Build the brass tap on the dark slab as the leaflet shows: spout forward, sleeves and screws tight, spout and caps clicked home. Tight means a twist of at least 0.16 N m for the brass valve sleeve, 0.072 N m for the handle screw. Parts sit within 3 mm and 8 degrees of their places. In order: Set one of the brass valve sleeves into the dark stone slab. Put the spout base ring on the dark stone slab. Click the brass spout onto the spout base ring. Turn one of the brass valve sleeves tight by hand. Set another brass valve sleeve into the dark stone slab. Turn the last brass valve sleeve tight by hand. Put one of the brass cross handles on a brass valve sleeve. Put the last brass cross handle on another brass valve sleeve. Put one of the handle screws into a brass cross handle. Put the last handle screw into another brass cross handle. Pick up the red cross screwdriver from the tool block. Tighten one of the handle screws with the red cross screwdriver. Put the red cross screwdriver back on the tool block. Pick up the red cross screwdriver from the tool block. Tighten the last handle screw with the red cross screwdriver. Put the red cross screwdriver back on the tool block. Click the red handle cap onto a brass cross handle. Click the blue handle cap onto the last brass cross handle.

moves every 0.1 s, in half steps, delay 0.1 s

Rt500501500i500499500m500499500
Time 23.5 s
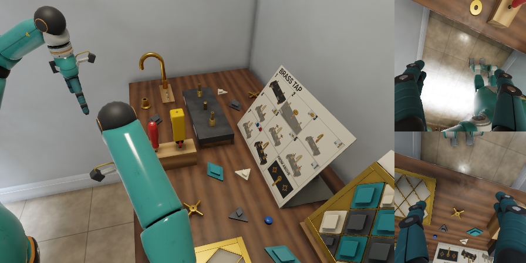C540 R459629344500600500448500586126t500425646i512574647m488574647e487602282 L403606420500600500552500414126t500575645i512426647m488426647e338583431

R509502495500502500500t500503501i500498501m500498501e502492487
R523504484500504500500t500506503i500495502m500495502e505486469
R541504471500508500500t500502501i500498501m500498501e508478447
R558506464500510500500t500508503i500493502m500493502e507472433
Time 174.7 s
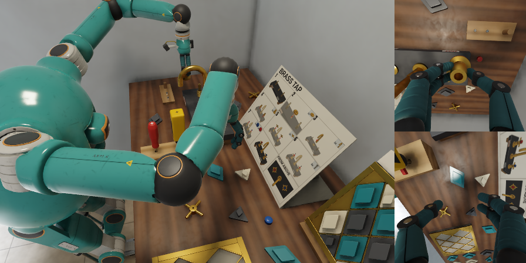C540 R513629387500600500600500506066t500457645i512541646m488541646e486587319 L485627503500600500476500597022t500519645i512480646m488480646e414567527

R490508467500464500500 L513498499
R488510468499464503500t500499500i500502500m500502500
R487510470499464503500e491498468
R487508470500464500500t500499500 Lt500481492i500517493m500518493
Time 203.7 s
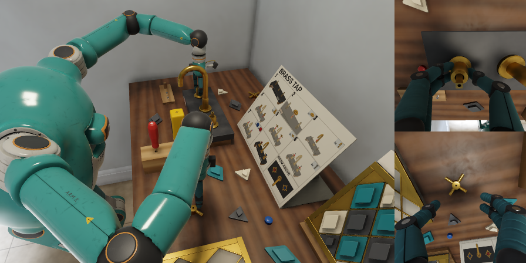C540 R496647360500600500497500600075t500453645i512545646m488546646e471592290 L499649498500600500496500400022t500520646i512481646m488482646e429581523

L500500504500600500500
L500500504500600500500
L499500503502602499500e500498500
L501498502502602499500
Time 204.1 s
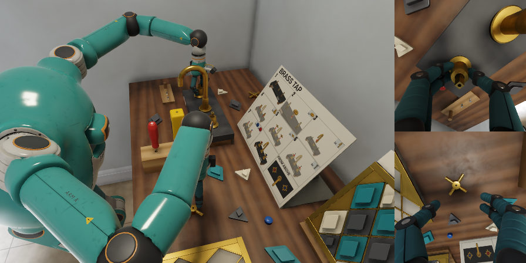C540 R496647360500600500497500600075t500453645i512545646m488546646e471592290 L499649498500600500428500430022t500520646i512481646m488482646e429582523

L501498502500602500500
L501500502500598500500
L503500501500582500500
L503500501500558500500
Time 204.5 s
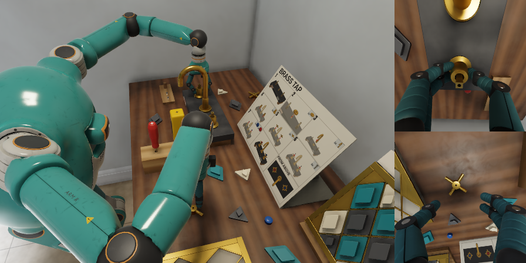C540 R496647360500600500497500600075t500453645i512545646m488546646e471592290 L499649498500600500400500496022t500520646i512481646m488481646e429583523

L501500502500532500500
hold
hold
Lt500486495i500510497m500509497
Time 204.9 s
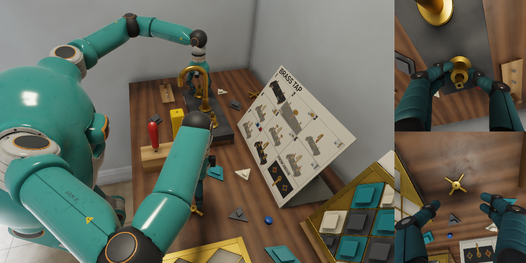C540 R496647360500600500497500600075t500453645i512545646m488546646e471592290 L499649498500600500401500517022t500520646i512481647m488481646e429584523

L502500499t500495499i500503499m500503499
Lt500501500i500499500m500499500
Lt500502500i500498500m500498500
L500500500t500503500i500497500m500497500
Lt500503500i500496500m500496500
Lt500508499i500492500m500492500
Lt500506499
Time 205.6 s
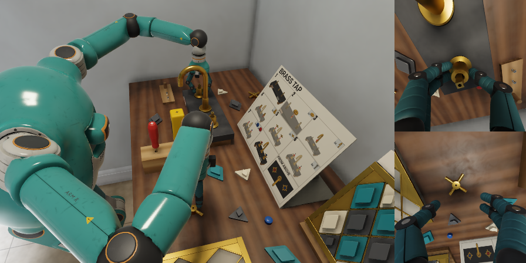C540 R496647360500600500497500600075t500453645i512545646m488546646e471592290 L499649498500600500401500517033t500526646i512476647m488476646e429584523

hold
Lt500501500
L500500500500496500500
L500500500500478500500
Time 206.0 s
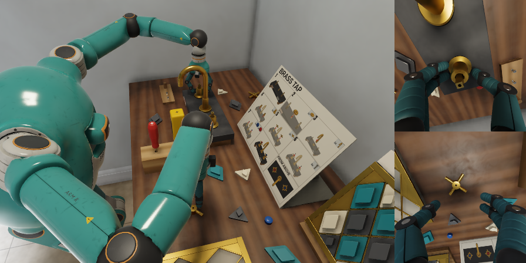C540 R496647360500600500497500600075t500453645i512545646m488546646e471592290 L499649498500600500401500515042t500530645i512471647m488472646e429584523

L501500502500456500500e499492498
L501500502500430500500
L502500499500408500500
L500504500500400500500
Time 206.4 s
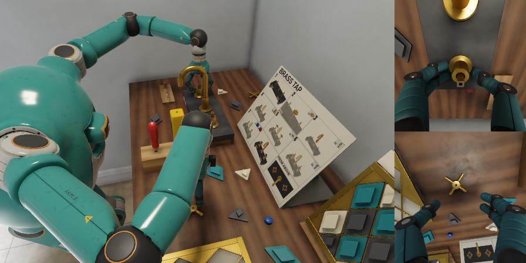C540 R496647360499600500497500600075t500453645i512545646m488546646e471592290 L499649498500600500406500466042t500530645i512471647m488472646e429583523

L500498500500398500500
L500498500500398500500e500490500
L500498500500396500500
L498498501500398500500
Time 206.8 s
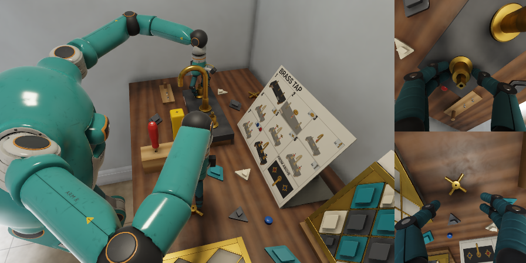C540 R496648360499600500497500600075t500453645i512545646m488546646e472593290 L499649498499600500456500410042t500530645i512471647m488472646e429582523

L501494502501398497500
L500502500500398500500
L500500500500398500500e501492497
L500498500500396500500
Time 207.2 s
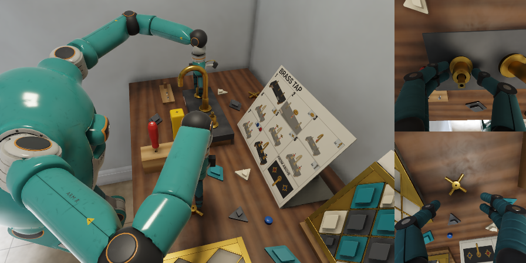C540 R496647360500600500497500600075t500453645i512545646m488546646e472593290 L499649498500600500531500405042t500530645i512471647m488472646e429581523

L500500500500396500500
L497504499498398501500
L500498500500398500500
L500496500500396500500e501488497
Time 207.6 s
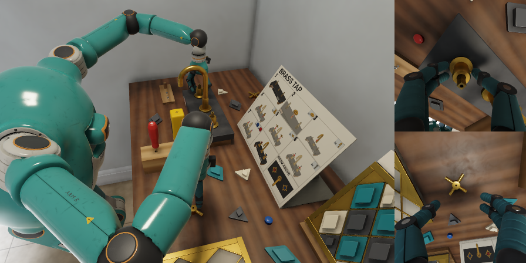C540 R496647360499600500497500600075t500453645i512545646m488546646e471592290 L499648498500600500589500455042t500530645i512471647m488472646e429580523

L499498498500400500500
L499500498500418500500
L500502500500442500500
L500502500500468500500
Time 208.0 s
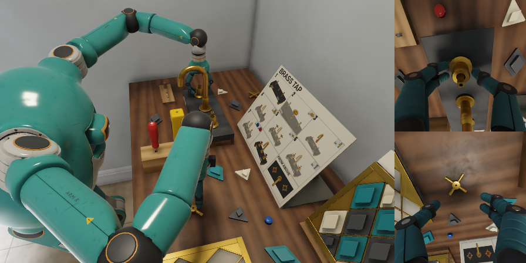C540 R496647360500600500497500600075t500453645i512545646m488546646e472593290 L499648498500600500599500514042t500530645i512471647m488472646e429579522

L500500500
hold
hold
Lt500495500i500505500m500505500
hold
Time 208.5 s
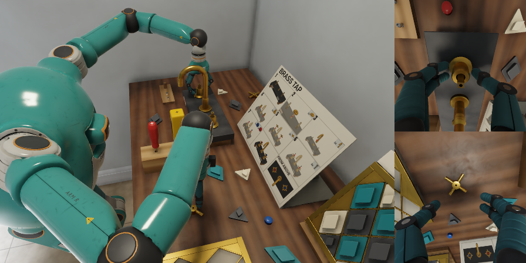C540 R496647360500600500497500600075t500453645i512545646m488546646e472593290 L499648498500600500598500518040t500529645i512471647m488472646e429579522

Lt500495500i500505500
Lt500495500i500505500m500504500
Lt500495500i500505500m500504500
Lt500501500i500505500m500504500
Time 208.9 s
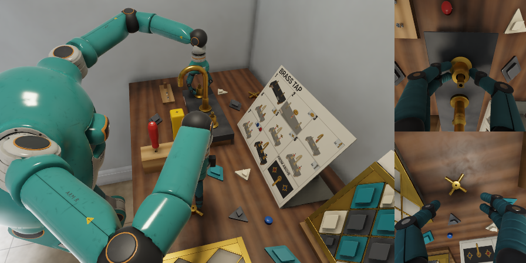C540 R496647360500600500497500600075t500453645i512545646m488546646e472593290 L499648498500600500598500518029t500524646i512478647m488478646e429579522

Lt500501500i500505500m500504500
Li500505500m500504500
L500500500500524500500i500505500m500505500
L501500502500568500500t500495499i500504499m500503499
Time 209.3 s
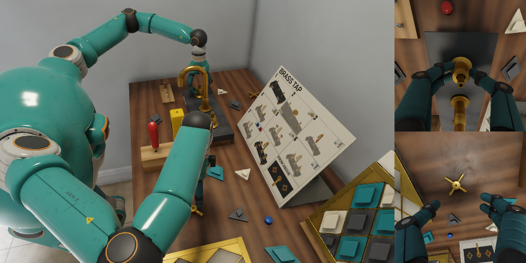C540 R496647360500600500497500600075t500453645i512545646m488546646e472593290 L499648498500600500599500511027t500525646i512482647m488481647e429579522

L503500501500598500500t500484494i500511495m500510496
L502500499500606500500t500474489i500517492m500517493e500500500
L500500500500608500500t500473488i500520491m500519492
L499498498500608500500m500520492
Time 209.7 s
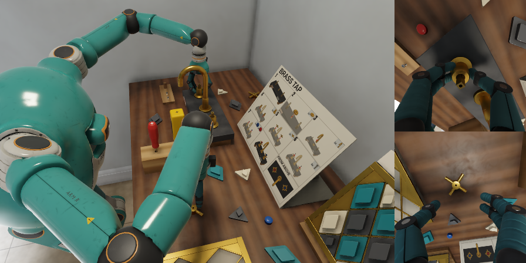C540 R496647360499600500497500600075t500453645i512545646m488546646e472593290 L499648498500600500580500439021t500522645i512484646m488483646e429580522

L497498499500584500500
L497498499500542500500
hold
hold
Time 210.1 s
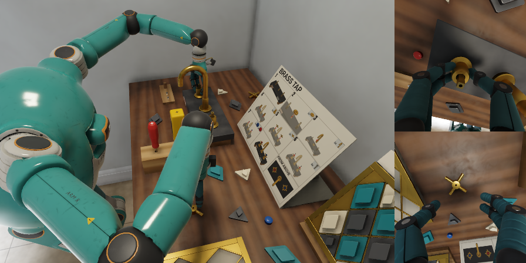C540 R496647360500600500497500600075t500453645i512545646m488546646e472593290 L499648498500600500550500414021t500522645i512484646m488483646e429581523

L497500499500512500500
L497500499500526500500
L497500499500532500500
L497498499500528500500
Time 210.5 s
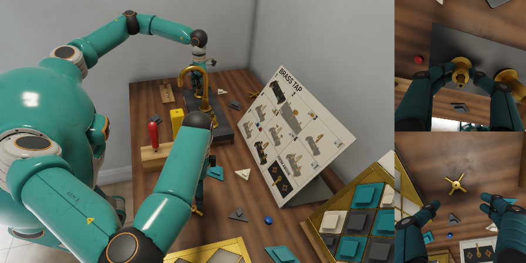C540 R496647360500600500497500600075t500453645i512545646m488546646e472593290 L499648498500600500536500407021t500522645i512484646m488483646e429581523

L497498499500518500500
hold
hold
L497500499500512500500
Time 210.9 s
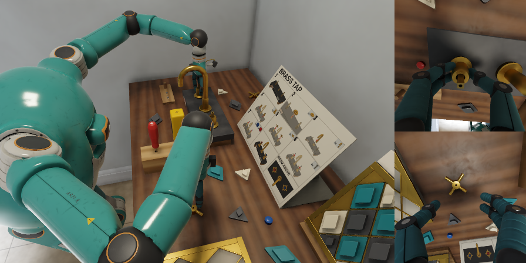C540 R496647360499600500497500600075t500453645i512545646m488546646e472593290 L499648498500600500528500404021t500522645i512484646m488483646e429581523

L498500501500526500500
L498500501500532500500
L497500499500530500500
L497500499500518500500e499494498
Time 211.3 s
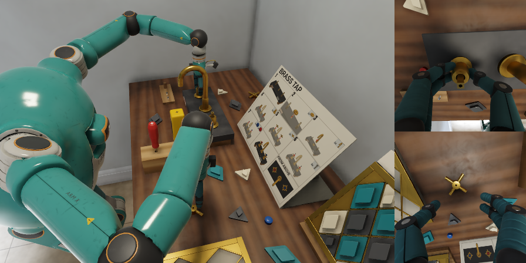C540 R496647360500600500497500600075t500453645i512545646m488546646e472593290 L499648498501600500507500400021t500522645i512484646m488483646e429582523

hold
hold
hold
L498498501498514501500
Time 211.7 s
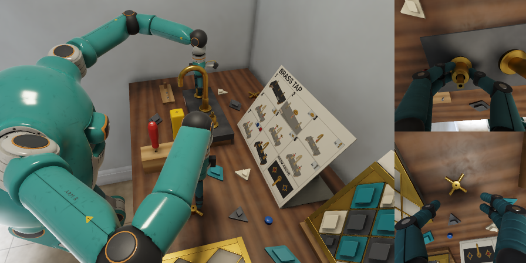C540 R496647360499600500497500600075t500453645i512545646m488546646e471592290 L499649498501600500505500400021t500522645i512484646m488483646e429581523

L498498501498528501500
L497498499500532500500
L497498499502530499500
L498498501500520500500
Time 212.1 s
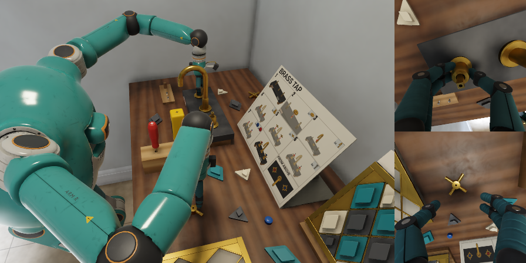C540 R496647360499600500497500600075t500453645i512545646m488546646e471592290 L499648498501600500483500401021t500522645i512484646m488483646e429581523

hold
hold
L498498501500508500500
L498498501500514500500
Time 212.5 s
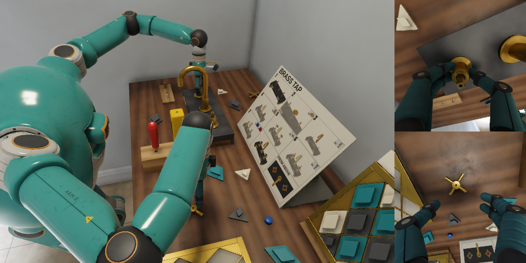C540 R496647360500600500497500600075t500453645i512545646m488546646e471592290 L499648498500600500478500402021t500522645i512484646m488483646e429581523

L498500501500512500500
hold
hold
R498506501500498500500t500501500i500499500m500499500 Lt500480492i500515494m500515494
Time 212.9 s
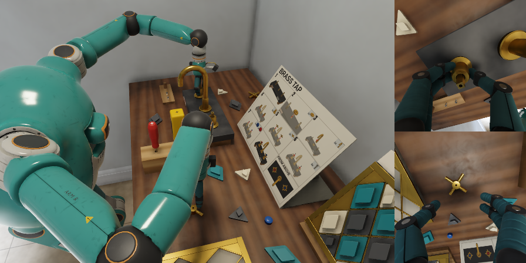C540 R496647360500600500497500600075t500453645i512545646m488546646e471592290 L499649498501600500474500403021t500522645i512484646m488483646e429582523

R497514499500494500500t500504500i500497500m500497500 L498496501t500493498i500505498m500505498
R494524497500492500500t500505500i500496500m500496500 L498484501t500501500i500499500m500499500
R491530496500492500500t500503500 L497470502
R490532494500492500500t500504500i500496500m500496500 L496450500t500501500i500499500m500498500
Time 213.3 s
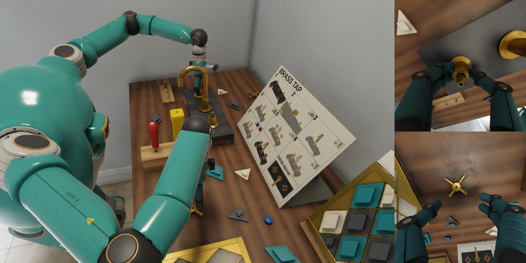C540 R495652360499600500492500600068t500457645i512542646m488542646e471594289 L499646498500600500474500404026t500525645i512482646m488482646e428581523

R490534494500490500500t500512499i500491500m500491500 L497442499m500499500
R490534494500490500500t500502500i500498500m500499500 L501442502501492502500t500505500i500492500m500492500
R491534496500492500500t500509499i500492500m500492500 L505444504501482502500t500504500i500493500m500494500
R492528498500494500500t500499500i500499500m500499500 L508446514500472500500t500512500i500486500m500486500
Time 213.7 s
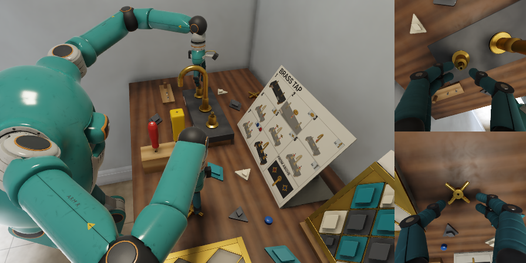C540 R493659359499600500485500599057t500463645i512537646m488537646e470597288 L499633499500600500480500402033t500527645i512477646m488477646e428576522

R494520497500494500500 L509452523500466500500t500504500i500494500m500495500
R497510499 L510462524500470500500t500510500i500489500m500489500
L508476521500478500500t500505500
L505488513500488500500
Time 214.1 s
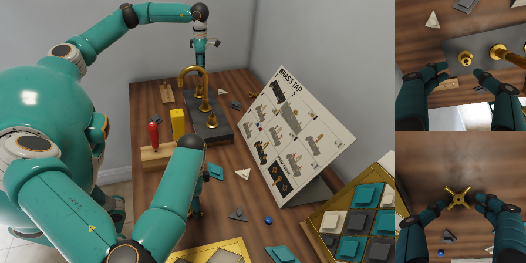C540 R492662358499600500483500598055t500463645i512536646m488536646e469598287 L501625503500600500501500400054t500537645i512466646m488466646e428573521

hold
hold
hold
R500506500t500502500i500499500m500498500
R500514500t500506500i500496500m500496500
